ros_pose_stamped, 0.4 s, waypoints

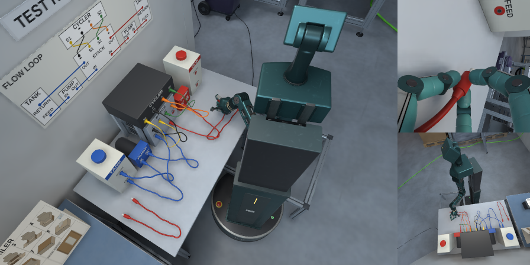R 383 297 874, 65 52 -55, 73 -24 64, 12, tips 0 -13 151, 14 8 151, -12 7 151. Base. Camera -508 115 2055, 47 18 -86, 25 -97 -6
pose: {position: {x: 0.3831, y: 0.2966, z: 0.8743}, orientation: {x: 0.630, y: 0.616, z: 0.471, w: 0.047}}
gripper: {position: 0.0124}
thumb: {thumb_x: 0.0000, thumb_y: -0.0133, thumb_z: 0.1509}
index: {index_x: 0.0141, index_y: 0.0081, index_z: 0.1505}
middle: {middle_x: -0.0120, middle_y: 0.0069, middle_z: 0.1505}
base: {forward: 0.0000, left: 0.0000, turn_left: 0.000}

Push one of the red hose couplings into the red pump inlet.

pose: {position: {x: 0.3617, y: 0.3520, z: 0.8743}, orientation: {x: 0.471, y: 0.739, z: 0.481, w: -0.018}}
gripper: {position: 0.0000}
thumb: {thumb_x: -0.0010, thumb_y: 0.0048, thumb_z: 0.1398}
index: {index_x: -0.0009, index_y: -0.0019, index_z: 0.1415}
middle: {middle_x: 0.0080, middle_y: -0.0111, middle_z: 0.1345}
